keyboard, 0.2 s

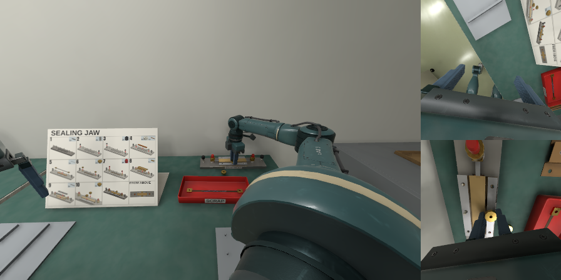R 121 434 595, 1 100 -1, 30 -1 -95, 23. L -378 222 156, 0 100 0, 63 0 78, 110. Base. Head -51 28. Camera 1310, 0 47 89, 100 0 0

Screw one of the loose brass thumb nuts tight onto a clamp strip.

R> q12 z10
